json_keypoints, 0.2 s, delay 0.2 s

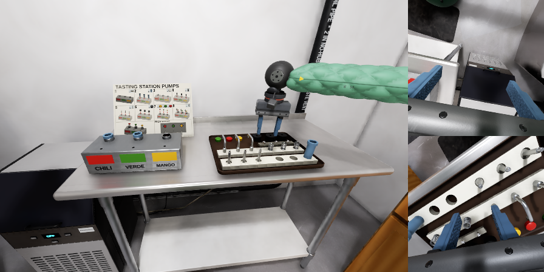R 682 -314 1071, 0 0 -100, 32 95 0, 51. L 484 514 1201, 0 0 -100, 0 100 0, 110. Base. Head -6 27. Camera 149 -9 1343, 88 -9 -46, -10 -99 0
{"right": {"points": [681.9, -314.8, 1191.0, 670.6, -348.1, 1070.9, 693.5, -280.6, 1071.1]}, "left": {"points": [484.4, 514.5, 1320.9, 484.5, 579.4, 1200.8, 484.4, 449.4, 1200.9]}, "base": [0.0, 0.0, 0.000], "head": [-0.105, 0.473]}

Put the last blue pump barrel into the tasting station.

{"right": {"points": [667.7, -414.8, 1185.8, 656.1, -448.6, 1065.9, 679.0, -381.1, 1065.8]}, "left": {"points": [484.5, 514.3, 1321.0, 484.5, 579.3, 1201.0, 484.5, 449.3, 1200.9]}, "base": [-0.1, 0.2, 0.000], "head": [-0.102, 0.472]}
